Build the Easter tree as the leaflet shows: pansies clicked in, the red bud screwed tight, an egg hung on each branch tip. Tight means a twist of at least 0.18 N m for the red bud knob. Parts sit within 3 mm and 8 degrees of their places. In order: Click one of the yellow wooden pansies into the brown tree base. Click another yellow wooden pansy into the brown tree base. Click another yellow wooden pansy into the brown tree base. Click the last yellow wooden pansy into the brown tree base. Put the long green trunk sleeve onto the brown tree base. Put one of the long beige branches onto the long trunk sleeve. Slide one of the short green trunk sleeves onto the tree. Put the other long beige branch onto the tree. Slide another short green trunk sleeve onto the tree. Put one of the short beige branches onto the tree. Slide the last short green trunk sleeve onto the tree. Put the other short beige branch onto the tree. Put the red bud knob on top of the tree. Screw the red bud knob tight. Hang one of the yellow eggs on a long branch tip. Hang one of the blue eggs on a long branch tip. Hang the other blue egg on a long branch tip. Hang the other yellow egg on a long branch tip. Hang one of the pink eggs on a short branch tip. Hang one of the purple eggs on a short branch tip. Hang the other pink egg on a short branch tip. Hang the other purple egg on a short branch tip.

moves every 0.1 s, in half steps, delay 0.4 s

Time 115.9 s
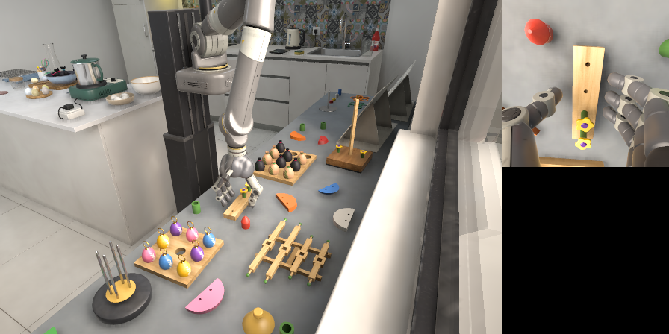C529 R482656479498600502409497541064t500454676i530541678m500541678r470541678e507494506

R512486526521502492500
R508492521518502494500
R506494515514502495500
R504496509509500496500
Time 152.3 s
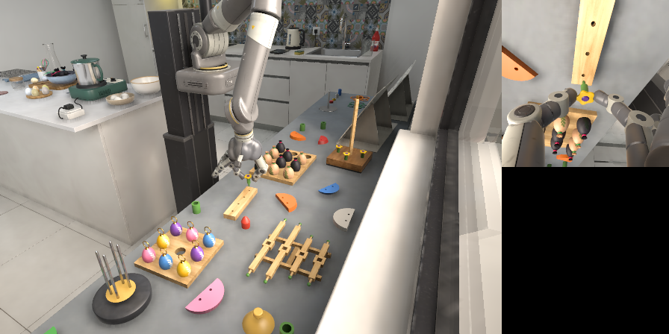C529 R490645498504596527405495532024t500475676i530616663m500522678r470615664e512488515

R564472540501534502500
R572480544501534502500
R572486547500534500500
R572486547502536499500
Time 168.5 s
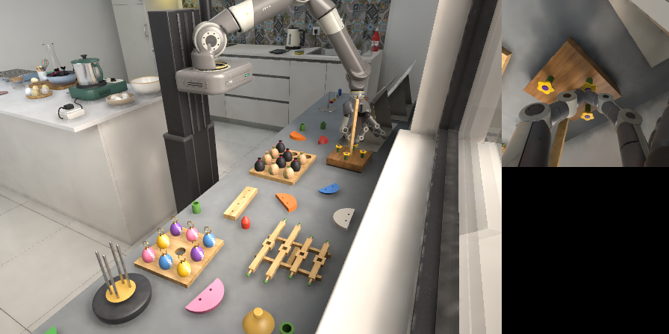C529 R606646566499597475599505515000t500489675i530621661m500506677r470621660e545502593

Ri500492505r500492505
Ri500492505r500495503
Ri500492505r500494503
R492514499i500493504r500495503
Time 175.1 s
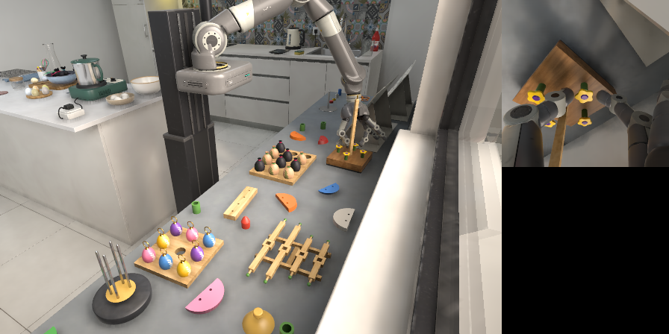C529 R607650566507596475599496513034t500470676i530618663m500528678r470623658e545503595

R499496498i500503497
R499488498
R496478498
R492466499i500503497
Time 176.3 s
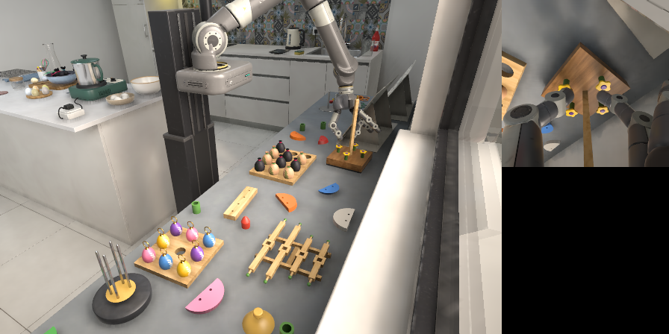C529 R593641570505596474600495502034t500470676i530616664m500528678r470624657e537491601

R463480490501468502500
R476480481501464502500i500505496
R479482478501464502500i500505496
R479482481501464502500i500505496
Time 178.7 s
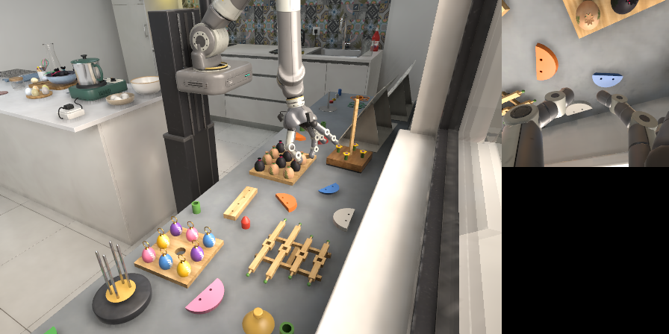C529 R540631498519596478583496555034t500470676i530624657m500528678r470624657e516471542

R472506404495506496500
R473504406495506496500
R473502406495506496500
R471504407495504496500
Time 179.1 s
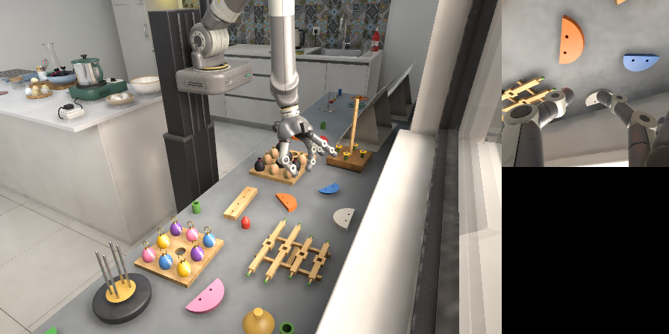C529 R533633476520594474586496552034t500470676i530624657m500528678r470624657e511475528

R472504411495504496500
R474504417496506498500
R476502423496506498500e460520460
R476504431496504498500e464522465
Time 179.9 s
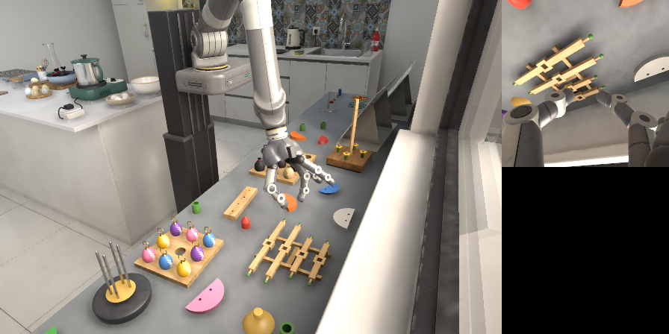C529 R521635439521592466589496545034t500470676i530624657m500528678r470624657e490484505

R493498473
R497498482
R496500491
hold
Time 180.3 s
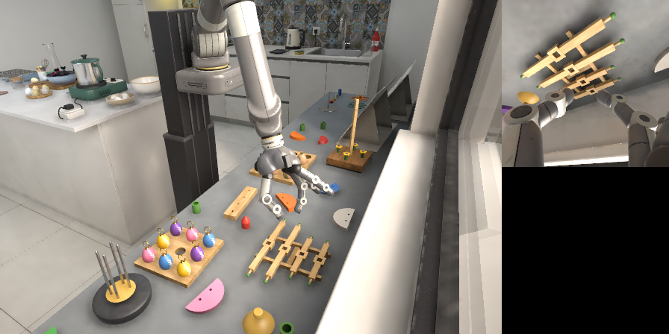C529 R517636429521591464590496543034t500470676i530624657m500528678r470624657e479488498

R502498499
hold
hold
R496500495497500500500t500495500m500505500
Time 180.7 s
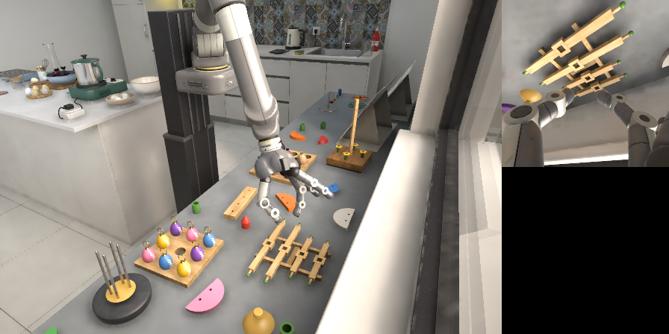C529 R517636427522591464590496543034t500470676i530624657m500528678r470624657e474489496

R496500488
R496498478496500498500e536504508
R485500466492500496500e558506512
R488498457489498496500e550512508
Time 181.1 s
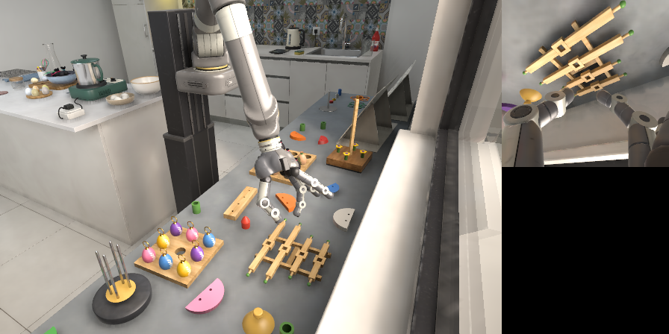C529 R516636426522590463590496543035t500470676i530624657m500528678r470624657e477489497

R482496441486498495500e536522498
R477494432484496492500e521526492
R473494426481496491500
R473494420481498491500
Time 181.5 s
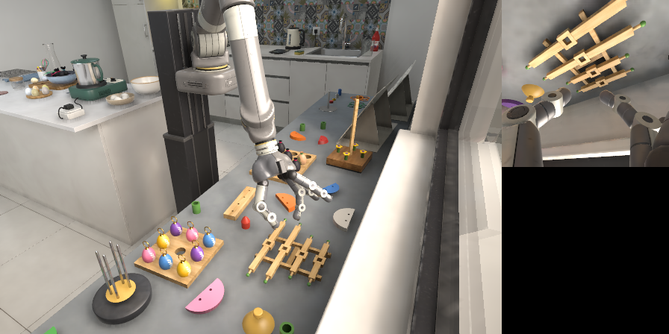C529 R514636419524588459590496544044t500466676i530624657m500533678r470624657e484490498

R475496419481498491500
R474502417481498491500
R478504417481498491500
R481506420483498490500
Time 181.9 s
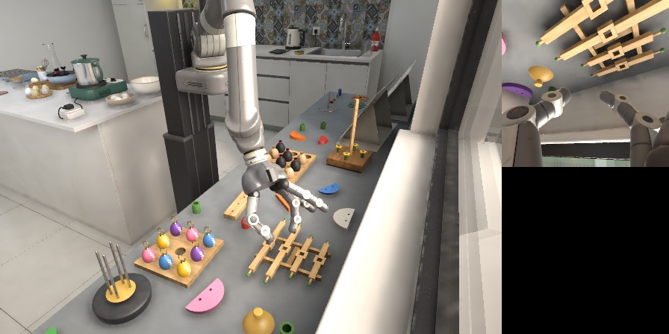C529 R508634401531579448588497547044t500465676i530624657m500533678r470624657e486497494

R485508426484498492500
R489512431484498492500
R493514436487498492500
R494516445488500494500
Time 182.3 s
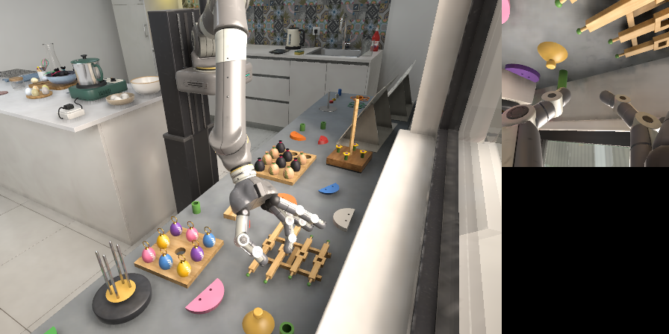C529 R504635383537570439587497549044t500465676i530624657m500533678r470624657e481508488

R493514450489500496500
R495512456492500496500
R497510462494500495500
R497508470495500496500
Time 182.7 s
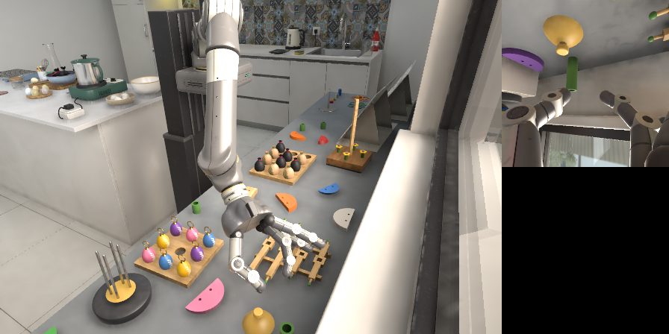C529 R502638369540563433586498550044t500465676i530624657m500533678r470624657e477520483

R499506478493500498500
R499502486
R500504493
R499502496
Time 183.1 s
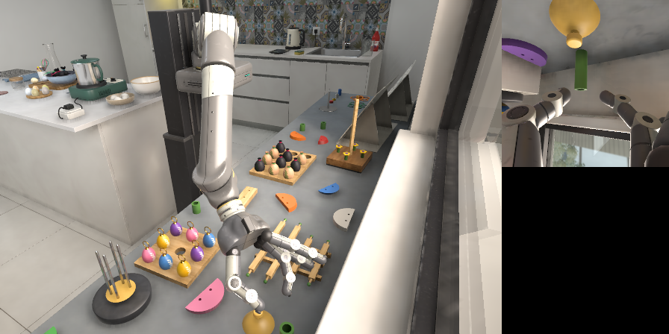C529 R501640362542559431586498551044t500465676i530624657m500533678r470624657e474530481

R499500498
hold
hold
R502502499
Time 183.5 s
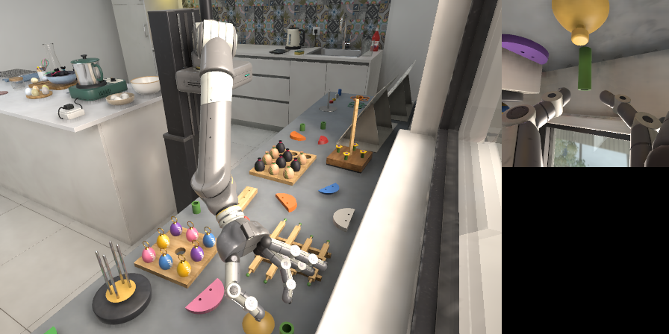C529 R501641360542558430586498551044t500465676i530624657m500533678r470624657e473533481

R503504498
R505506494
R507510490
R509512486
R513514483
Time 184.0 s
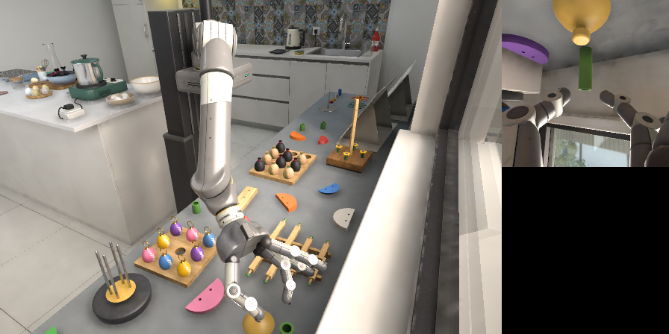C529 R501641360542557430586498551044t500465676i530624657m500533678r470624657e473534481

R513514483
R511514482
R511512484
R511512487
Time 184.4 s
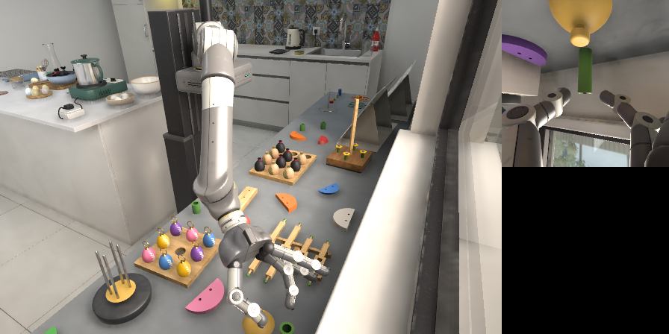C529 R503643357542558430586498551044t500465676i530624657m500533678r470624657e474540480

R509508488
R504508489
R504506489
R504506492
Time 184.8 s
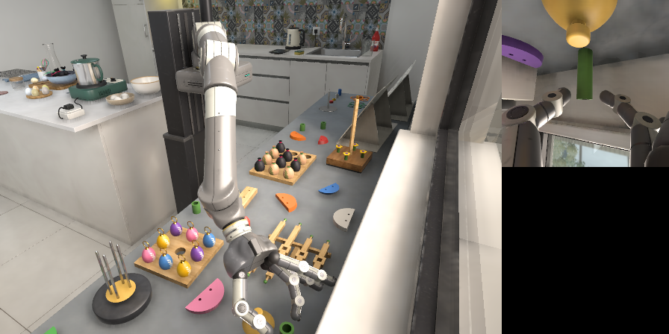C529 R506646353543558430586498551044t500465676i530624657m500533678r470624657e474547481

hold
hold
R499500498
hold
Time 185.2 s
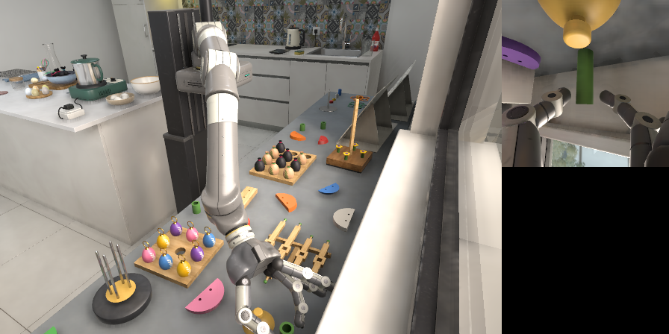C529 R507648351542558430586498551044t500465676i530624657m500533678r470624657e474553481

R500500500
hold
hold
hold
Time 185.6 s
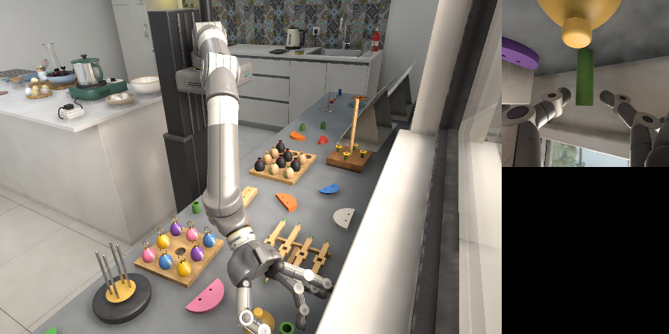C529 R507648350542558430586498551044t500465676i530624657m500533678r470624657e474554481

Rt500506500m500494500
hold
Rm500494500
Rt500506500m500494500
Rt500506500m500494500
Rm500494500
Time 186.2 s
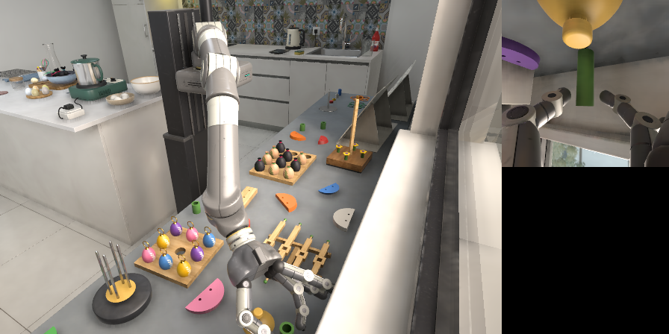C529 R507648350542557430586498551037t500469676i530624657m500529679r470624657e474553481

Rt500506500m500494500
Rt500502499m500496498
Rt500505498i500496504m500492497r500496504
Rt500506498i500493506m500490496r500493506
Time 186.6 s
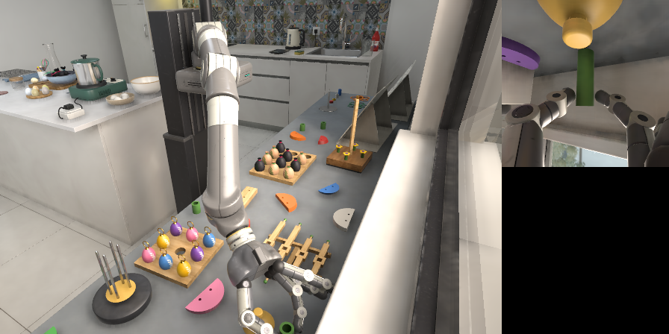C529 R507648350542557430586498551026t500474676i530624657m500524679r470624657e474553481

Rt500506498i500493506r500493506
Rt500506498i500492506m500490497r500492506
Ri500492506r500492506
Ri500492506r500492506
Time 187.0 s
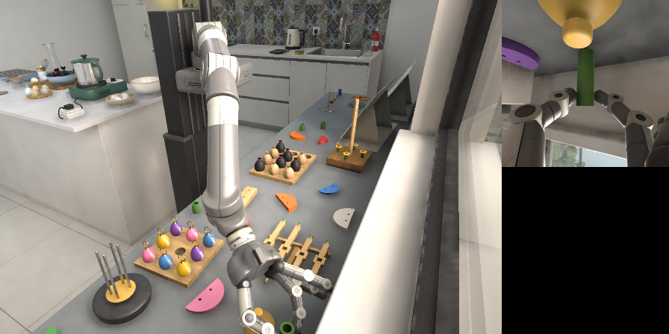C529 R507648350542557430586498551024t500475676i530623658m500522678r470623658e474553481

Ri500492505r500492505
Ri500492505r500492505
Ri500492505r500493504
R500498500i500492505r500492504
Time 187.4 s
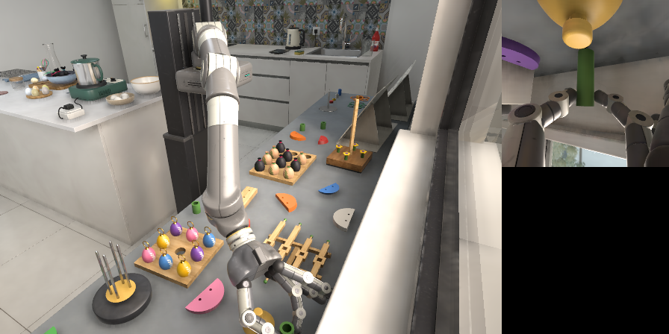C529 R507648350542557430586498551023t500475676i530614666m500522678r470614666e474553481

R500494500
R500490503i500496502r500494503
R501486504r500494503
R501482504
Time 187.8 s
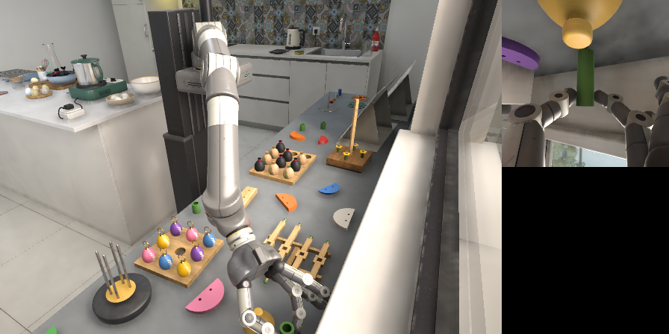C529 R507648350542557430586498551023t500475676i530604672m500522678r470605672e474553481

R499478506i500498501
R498478507
R496478505
R498484504
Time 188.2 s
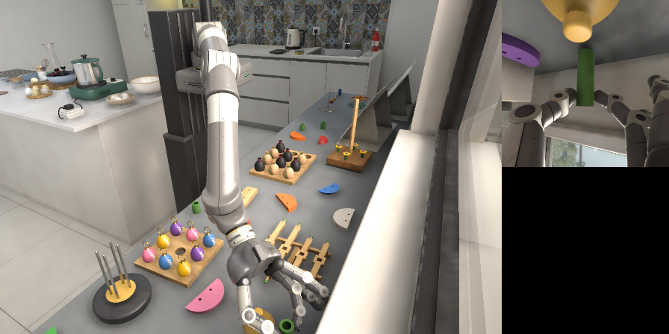C529 R507646351542557430586498551023t500475676i530599675m500522678r470597675e474549481

hold
R500500503
hold
hold
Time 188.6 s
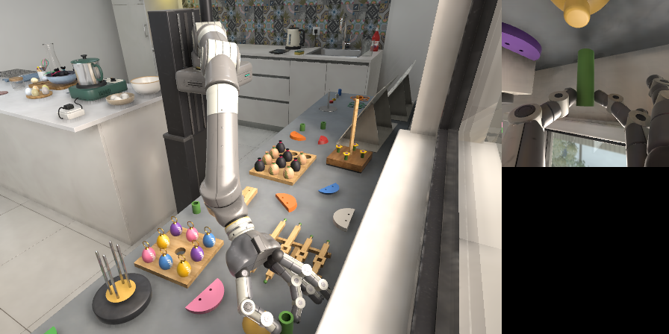C529 R506641352542557430586498551023t500475676i530598675m500522678r470595676e475543481

R499496506
R498492514
R495488524
R493486535500498500500
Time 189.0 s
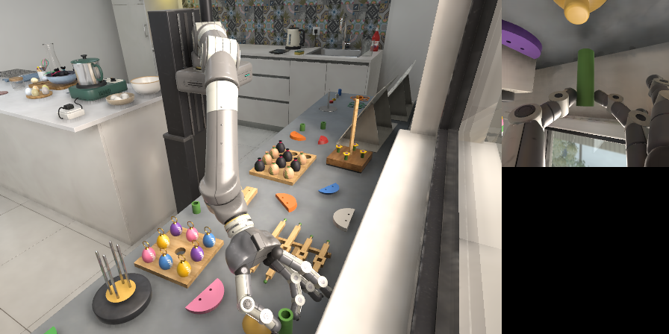C529 R506641352542557430586498551023t500475676i530598676m500522678r470595676e475542481

R491482549
R490476560500498500500
R493470572500496500500
R498466581500492500500
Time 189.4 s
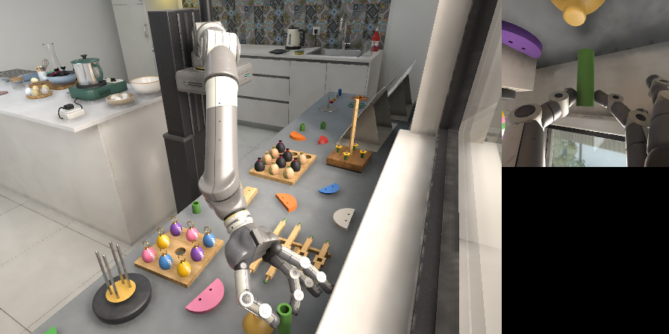C529 R505639356542557430586498551023t500475676i530598676m500522678r470595676e475534481

R508462586503488500500
R521458589503482500500
R531456586500478500500
R537456584500476500500
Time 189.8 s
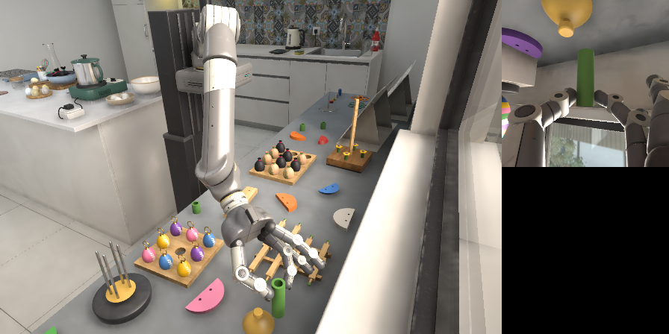C529 R504633370544557431585498553023t500475676i530598676m500522678r470595676e476517484

R541456582502476499500
R541456582502476499500
R539456583502474499500
R538456586502474499500
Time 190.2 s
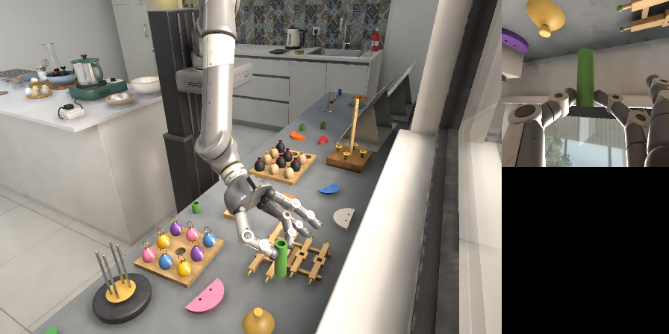C529 R509624389552557437577499563023t500476676i530598676m500522678r470595676e477501490

R539456583503476500500
R541456579503476500500
R540458578500474500500
R540458578500474500500
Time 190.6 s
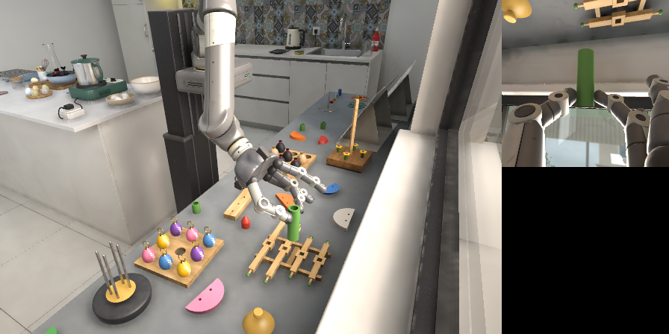C529 R519613410564557448563499577023t500476676i530598676m500522678r470595676e477488497

R541458579502474499500
R542458581502474499500
R541458582502476499500
R541458582502476499500
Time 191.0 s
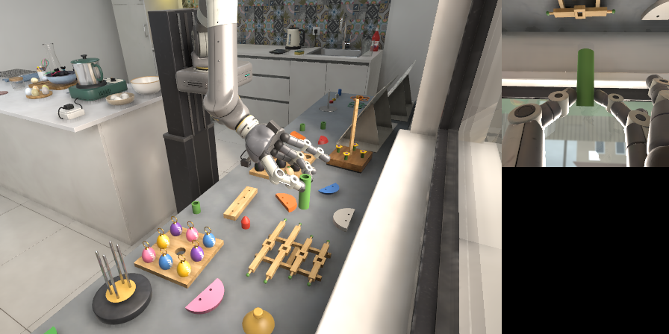C529 R528603428572558460549499587023t500476676i530598676m500522678r470595676e478478505

R541460582502476499500
R541464582501476502500
R542466581501476502500
R542470581502478499500
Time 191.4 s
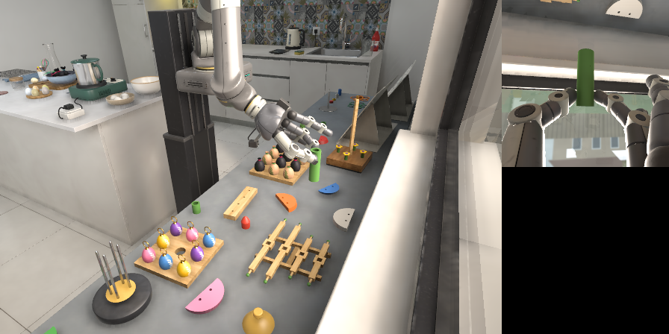C529 R537594446578557474533498594023t500476676i530598676m500522678r470595676e478469514

R543470582502478499500
R543468582500478500500
R546468586500478500500
R546472586502480499500
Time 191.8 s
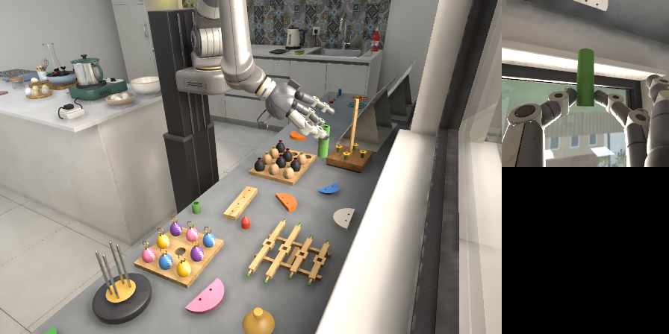C529 R545587462580558486519498598023t500476676i530598676m500522678r470595676e479462523

R546474583502480499500
R546478583500480500500
R548482582500482500500
R550484585500482500500
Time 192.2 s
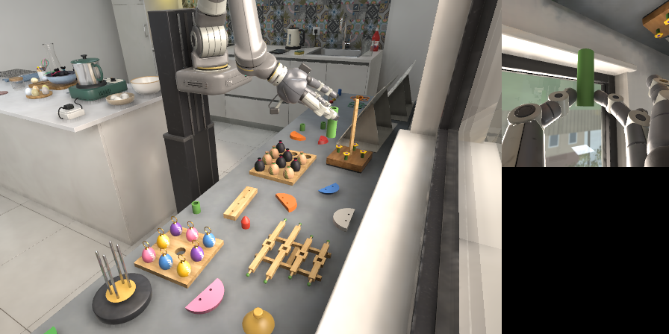C529 R556581481582557498503498600023t500476676i530598676m500522678r470595676e480457532

R550484585500482500500
R548484586502482499500
R546484586502482499500
R543484585500484500500
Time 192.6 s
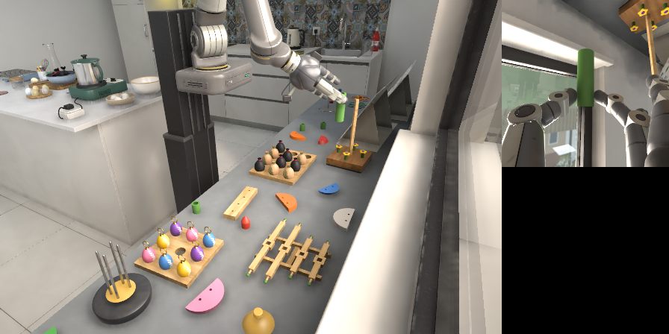C529 R566576499581557510489498599023t500476676i530598676m500522678r470595676e481454540

R542484581500484500500
R541484576500484500500
R538486569500486500500
R535488564500488500500
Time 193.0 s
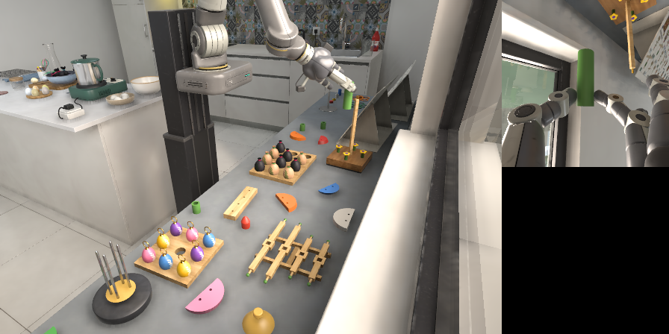C529 R578572520579557522475498597023t500476676i530598676m500522678r470595676e483452546

R533490558500490500500
R530494555502492499500
R527498547502494499500
R524502542500496500500
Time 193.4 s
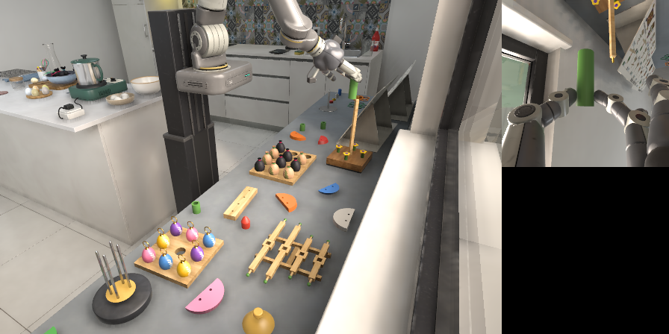C529 R586570535577558529466498594023t500476676i530598676m500522678r470595676e485451551

R520504537
R517506533
R513506525
R510504517
